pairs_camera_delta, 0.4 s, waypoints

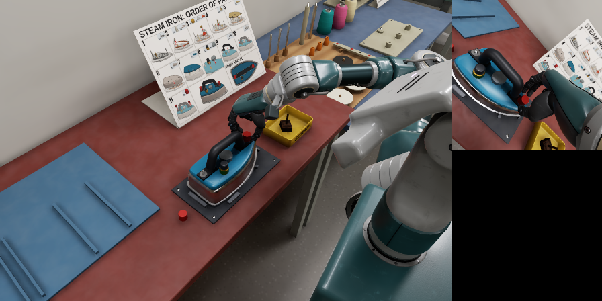R 53 -43 871, 0 69 73, -89 -33 31, 27, tips 15 25 124, 23 68 125, 6 67 125, -10 41 66, -21 39 59. Base. Camera 707, 0 -69 -72

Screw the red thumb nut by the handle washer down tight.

position x=+0 y=+0 z=+1 rotation rx=-0.1 ry=-1.6 rz=-1.1 grip=-7 thumb thumb_x=+0 thumb_y=+5 thumb_z=+0 index index_x=+0 index_y=-5 index_z=+0 middle middle_x=+0 middle_y=-5 middle_z=+0 ring ring_x=+0 ring_y=+0 ring_z=-1 little little_x=+0 little_y=+0 little_z=+0 | base forward=+0 left=+0 turn_left=+0.0
